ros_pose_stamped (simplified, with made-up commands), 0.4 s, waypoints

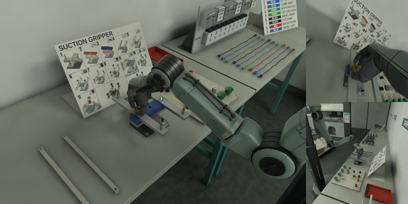R 386 -485 109, 1 -4 -100, 8 -100 4, 33, tips 19 30 149, 31 82 150, 8 82 150, -13 48 79. Base. Camera 611 142 669, -32 -71 -62, -93 36 6
pose: {position: {x: 0.3865, y: -0.4853, z: 0.1088}, orientation: {x: 0.999, y: 0.042, z: 0.007, w: 0.021}}
gripper: {position: 0.0330}
thumb: {thumb_x: 0.0194, thumb_y: 0.0299, thumb_z: 0.1488}
index: {index_x: 0.0313, index_y: 0.0819, index_z: 0.1498}
middle: {middle_x: 0.0081, middle_y: 0.0820, middle_z: 0.1498}
ring: {ring_x: -0.0133, ring_y: 0.0483, ring_z: 0.0793}
base: {forward: 0.0000, left: 0.0000, turn_left: 0.000}

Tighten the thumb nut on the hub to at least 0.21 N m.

pose: {position: {x: 0.3855, y: -0.4860, z: 0.1088}, orientation: {x: 0.951, y: 0.308, z: 0.017, w: 0.016}}
gripper: {position: 0.0331}
thumb: {thumb_x: 0.0197, thumb_y: 0.0297, thumb_z: 0.1488}
index: {index_x: 0.0313, index_y: 0.0820, index_z: 0.1498}
middle: {middle_x: 0.0081, middle_y: 0.0821, middle_z: 0.1498}
ring: {ring_x: -0.0133, ring_y: 0.0481, ring_z: 0.0788}
